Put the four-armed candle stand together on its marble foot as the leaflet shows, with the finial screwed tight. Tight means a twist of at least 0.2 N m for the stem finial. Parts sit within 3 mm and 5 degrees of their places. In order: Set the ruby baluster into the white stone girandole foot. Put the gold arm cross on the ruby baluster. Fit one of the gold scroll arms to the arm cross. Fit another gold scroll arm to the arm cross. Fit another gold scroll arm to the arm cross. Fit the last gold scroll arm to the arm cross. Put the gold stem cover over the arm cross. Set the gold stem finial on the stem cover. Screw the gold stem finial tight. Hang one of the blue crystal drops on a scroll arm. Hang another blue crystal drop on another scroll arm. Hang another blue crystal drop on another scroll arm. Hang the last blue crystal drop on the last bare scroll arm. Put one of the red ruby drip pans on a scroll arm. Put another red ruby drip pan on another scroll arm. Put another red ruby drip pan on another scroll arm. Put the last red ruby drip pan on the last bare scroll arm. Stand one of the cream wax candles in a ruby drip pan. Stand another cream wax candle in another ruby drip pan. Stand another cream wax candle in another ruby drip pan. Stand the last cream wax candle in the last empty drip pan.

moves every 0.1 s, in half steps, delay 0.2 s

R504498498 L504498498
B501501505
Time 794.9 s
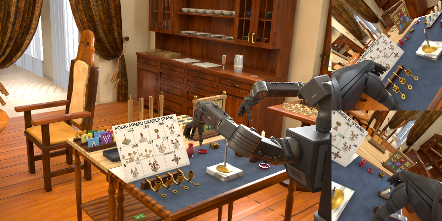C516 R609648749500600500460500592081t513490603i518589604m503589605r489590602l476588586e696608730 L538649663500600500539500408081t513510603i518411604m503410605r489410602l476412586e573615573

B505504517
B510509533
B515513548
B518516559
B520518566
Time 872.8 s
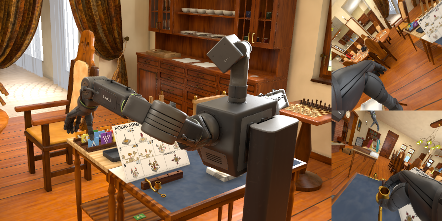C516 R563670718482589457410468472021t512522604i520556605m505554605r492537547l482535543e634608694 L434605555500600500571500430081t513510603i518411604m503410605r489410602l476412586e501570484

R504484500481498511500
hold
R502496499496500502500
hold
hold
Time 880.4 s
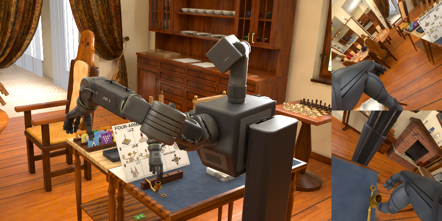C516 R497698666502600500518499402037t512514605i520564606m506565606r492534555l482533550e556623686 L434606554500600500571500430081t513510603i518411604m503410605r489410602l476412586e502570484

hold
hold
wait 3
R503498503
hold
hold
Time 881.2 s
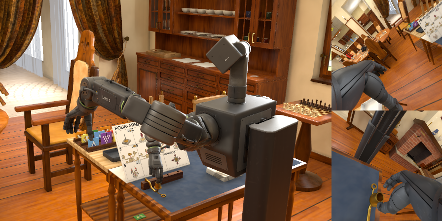C516 R496700666500600500521500402037t512514605i520564606m506565606r492534555l482533550e555625685 L434605554500600500571500430081t513510603i518411604m503410605r489410602l476412586e502570484

hold
R503516501
R503534503500498500500
R503542503
R503540501
R502526499
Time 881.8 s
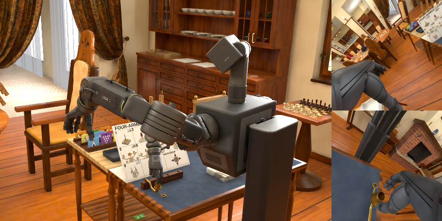C516 R496702667500600500521500402037t512514605i520564606m506565606r492534555l482533550e554626684 L434605554500600500571500430081t513510603i518411604m503410605r489410602l476412586e502570484

hold
hold
R503500501
hold
hold
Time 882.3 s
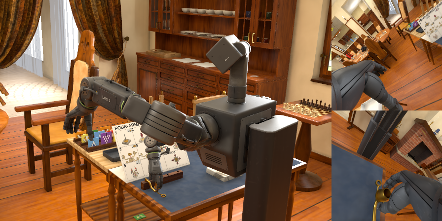C516 R496708667500600500521500402037t512514605i520564606m506565606r492534555l482533550e553630681 L434605554500600500571500430081t513510603i518411604m503410605r489410602l476412586e502570484

hold
Rt501506500i500493500m500494500
Rt501511500i500487500m500488500
R504500500t500512500i500487500m500487500
Rt500510500i500495499m500494499
R503500501t500503499i499495498
Rt501511496i499492497m499494497r500500498l500500498
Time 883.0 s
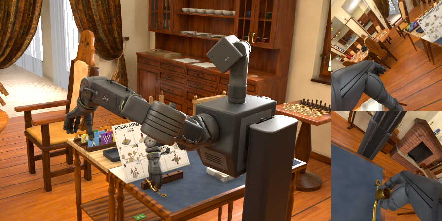C516 R496708667500600500521500402021t512522605i520556607m506556607r492534555l482533550e553630681 L434605554500600500571500430081t513510603i518411604m503410605r489410602l476412586e502570484

Rt502517494i498488497m499490496
R502498499t502519493i498487496m499490496r500500497l501500498
R504496498504500509500l501501498e511488515
R505496498507502516500t503518494r500500498e526480530
R506494499510502524500r500500498l500500498
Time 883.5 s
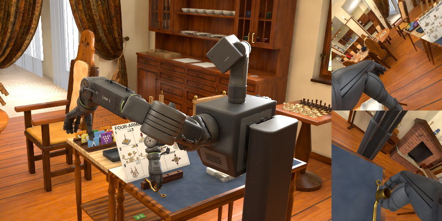C516 R496708667499600500521501402019t512523604i520555606m505555605r492534553l483533548e553630681 L434605554500600500571500430081t513510603i518411604m503410605r489410602l476412586e501570484

R508494499511502526500r500500498l500500498
R506486499
R504480498505500511500r500500498l500500498
R504472498
R502468499
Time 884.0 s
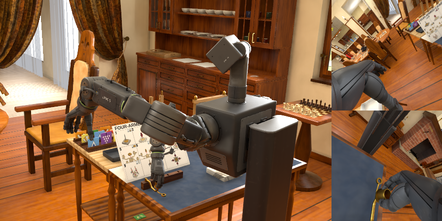C516 R496707667486599507520509402020t512522604i520554606m505555605r492534550l482533545e559626687 L434605554500600500571500430081t513510603i518411604m503410605r489410602l476412586e502571484

R503462501t504519494r500501498l500501499
R503460501
hold
R504482498
Rt501520494m500493497r499501499l500501499
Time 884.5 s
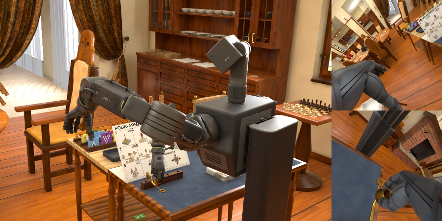C516 R496700667485599507520510403019t514522604i520554606m505554605r492535548l482534544e561622690 L434605554500600500571500430081t513510603i518411604m503410605r489410602l476412586e502571484

hold
hold
hold
R507484506500510500500
R513468510498522501500
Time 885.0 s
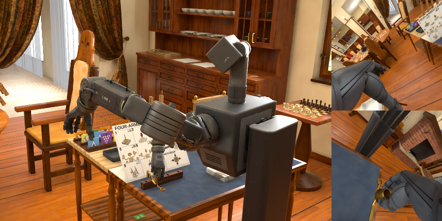C516 R496699666485599507520510403019t514522605i520554606m505554605r491536547l482535543e562621691 L434605554500600500571500430081t513510603i518411604m503410605r489410602l476412586e502571484

R521452519496534500500
R528446529496542500500e555462535
R534444537495548498500
R539446544493550499500t500520493
R542448547494550501500
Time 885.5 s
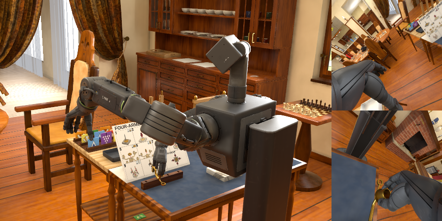C516 R499692670487599508501508400019t514522605i520554606m505554605r491536547l482535543e568618695 L434605554501600500571500430081t513510603i518411604m503410605r489410602l476412586e502571484

R543450549494550501500
R545452548494550501500
R546454550494550501500e580468517
R546456550494550501500e580468513
R544456551495550502500e580470508
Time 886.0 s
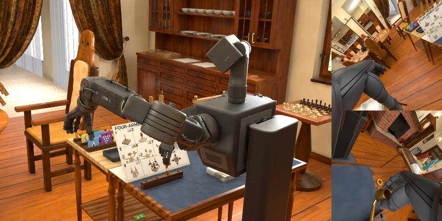C516 R507682680490599508466504406019t512522604i520554606m505554605r491536547l482535543e584611701 L434605554501600500571500430081t513510603i518411604m503410605r489410602l476412586e501571484

R544456551495550502500e579470505
R545456552495550502500
R545456552495550502500
R545458552495550504500
R548462553495550504500
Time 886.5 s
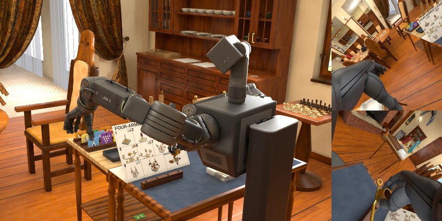C516 R517672691491599508433500426019t512523604i520554606m505555605r491536547l482535543e604603703 L434605554500600500571500430081t513510603i518411604m503410605r489410602l476412586e501571484

R548464553495550504500
R548462553495550504500
R548462553495550504500
R548464553497550503500
R548468553497550503500e557486480
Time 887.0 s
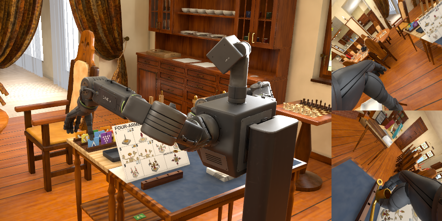C516 R525665701491599507413496451019t512522604i520554606m505555605r491536547l482535543e617601701 L434605554500600500571500430081t513510603i518411604m503410605r489410602l476412586e501571484

R546470554498550505500
R546470554498550505500
R548470555498550505500
R550470554500550504500
R550470554501550506500
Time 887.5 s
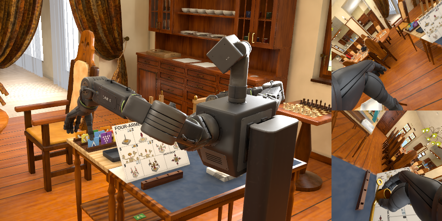C516 R534659713490599508402492485019t512523604i520554606m505555605r491536547l482535543e630599696 L434605554500600500571500430081t513510603i518411604m503410605r489410602l476412586e501571484

R552470554501550506500
R553472555501550506500
R553474555501550506500
R553476555502550505500
R553480555502550505500
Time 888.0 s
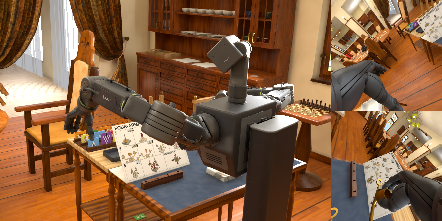C516 R545653724490599511403488520019t512523604i520554606m505555605r491536547l482535543e640600691 L434605554500600500571500430081t513510603i518411604m503410605r489410602l476412586e501571484

R553482555502550505500
R551486556502550505500
R551490556502550505500
R554496557503550503500
R553502555503550503500
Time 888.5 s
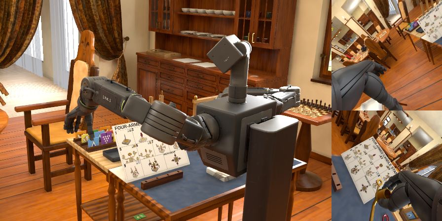C516 R555650736490598516416483552019t512523604i520554606m505555605r491536547l482535543e646602687 L434605555500600500571500430081t513510603i518411604m503410605r489410602l476412586e501571484

R551508556504550505500
R548520553504552505500
R546532550506552504500
R537546540505550502500
R529554531505548502500
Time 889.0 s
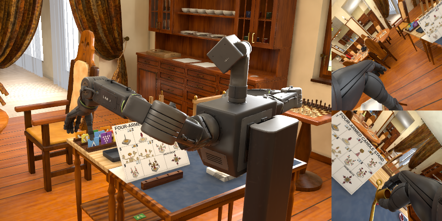C516 R565652748494598520440480578019t512523604i520554606m505555605r491536547l482535543e648602685 L434605554500600500571500430081t513510603i518411604m503410605r489410602l476412586e501571484

R519556518505544502500
R512552508505538502500
R505534502
R502518499503514501500
hold
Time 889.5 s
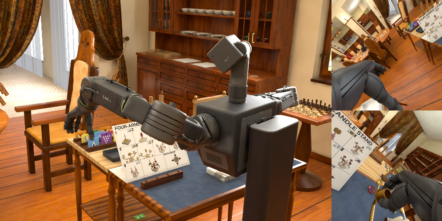C516 R570663754499597524467476592019t512523604i520554606m505555605r491536547l482535543e644603688 L434605555500600500571500430081t513510603i518411604m503410605r489410602l476412586e501571484

hold
hold
hold
R499500498502504499500
R497502497506508499500
R497508497e487496510
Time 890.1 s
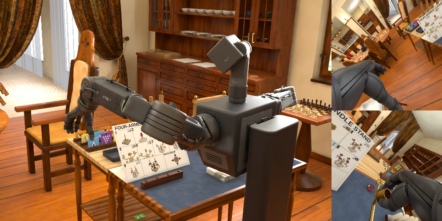C516 R570664754499597525471476593019t512523604i520554606m505555605r491536547l482535543e642603690 L434605555500600500571500430081t513510603i518411604m503410605r489410602l476412586e501571484

R497512497e487496510
R496510495e489496509
R492508492
R492504491
R492502491t503520493
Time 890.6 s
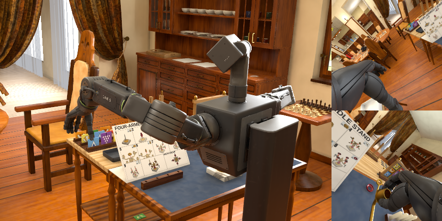C516 R569666754501596528474473593019t512523604i520554606m505555605r491536547l482535543e640603691 L434605555500600500571500430081t513510603i518411604m503410605r489410602l476412586e501570484

hold
hold
hold
hold
hold
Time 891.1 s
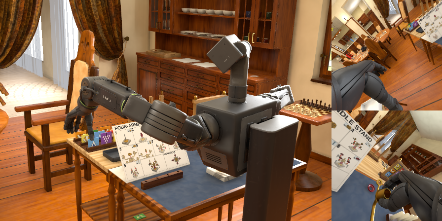C516 R568667753501596528474473593019t512523604i520554606m505555605r491536547l482535543e639603692 L434605554500600500571500430081t513510603i518411604m503410605r489410602l476412586e501570484

hold
R500498496
hold
hold
hold
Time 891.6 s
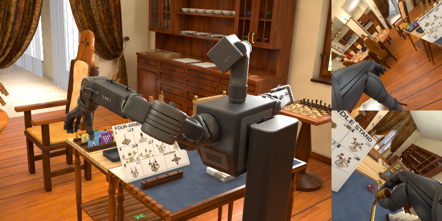C516 R568667753501596528474473593019t512523604i520554606m505555605r491536547l482535543e639603692 L434605555500600500571500430081t513510603i518411604m503410605r489410602l476412586e501570484

R504500500493500505500
R508506503485498506500
R510510507479498507500
R508514508478498505500
R505516507482498504500
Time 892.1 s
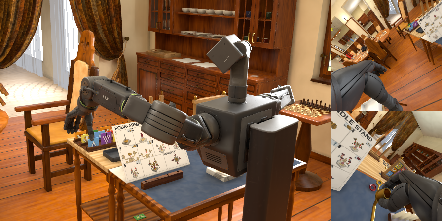C516 R568668753499597523474477594019t512523604i520554606m505555605r491536547l482535543e639603691 L434605554500600500571500430081t513510603i518411604m503410605r489410602l476412586e501570484

R501516506485498500500
R502512504
R503506501493500499500
hold
Rt503519494i497487496
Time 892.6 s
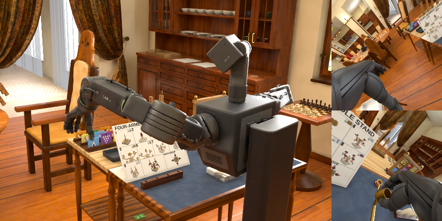C516 R569671754497599512473487596019t512523604i520555606m505555605r491536547l482535543e638602692 L434605555500600500571500430081t513510603i518411604m503410605r489410602l476412586e501570484

hold
hold
R500510500497500497500
R497522503492502492500
R495532504489502490500
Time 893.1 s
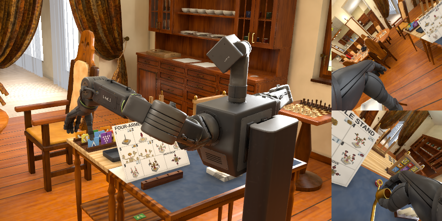C516 R569671755497599511473489596019t512523604i519555606m505555605r491536547l482535543e638602692 L434605555500600500571500430081t513510603i518411604m503410605r489410602l476412586e501570484

R495532504487502490500
R495528504487500490500
R498520505488500492500
R499512503
hold
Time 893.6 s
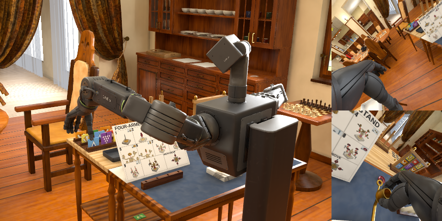C516 R568678756504600502473499596019t512523604i519555606m505556605r491536547l482535543e631602696 L434605555500600500571500430081t513510603i518411604m503410605r489410602l476412586e501570484

R499500498499500498500
hold
hold
R502498499t502514496i499490497m500493498
Rt501505499i500497499m500498499
Rt500499500i500501500m500501500
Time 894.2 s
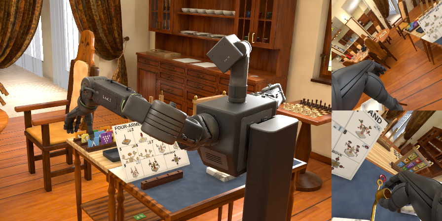C516 R568679756505600501473501596021t512522604i520555606m505556606r491536547l482535543e630602696 L434605554500600500571500430081t513510603i518411604m503410605r489410602l476412586e501570484

R501496497t500499500i499502500m500502500
R501490497t500498500i499502500m500502500
R501482497t500498500i499502500m500502500
R502472499t500495500i500506500m500505500r500499501l500499501
R502460499t500494500i501508499m500506500
R504446498i501506499r500499505l500498504e513484494 Le498502501
R503438497t501497500i501502499r500499504
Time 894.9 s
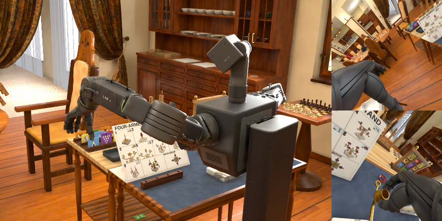C516 R567677756505600501473501596028t512519604i519560606m505560606r491536547l482535543e630602696 L434605554500600500571500430081t513510603i518411604m503410605r489410602l476412586e501570484

R503452497l501499505
Ri500499500r500500502
Rl501500503
Rr500500502
hold
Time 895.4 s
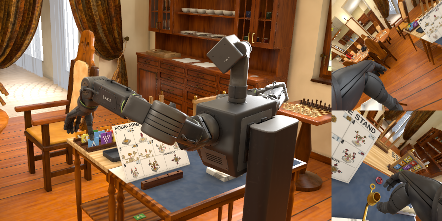C516 R568667756505600501473501596037t513514604i520565605m505564606r491534552l482533548e633600695 L434605554500600500571500430081t513510603i518411604m503410605r489410602l476412586e501571484

Rr500500502
B500498500
B500493500
R502498499r500500501 B499486500
B499477500
B499469500
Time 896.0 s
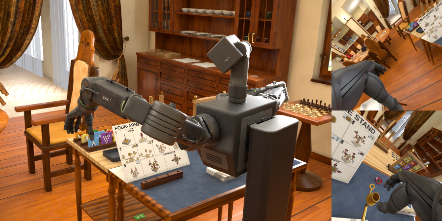C516 R568667756506600501473501596037t513514604i520564605m505564606r491534555l482533550e634600696 L434606555501600500571500430081t513510603i518411604m503410605r489410602l476412586e502571485

B499463500
B498457500
B498451500
B498446501
B498441501
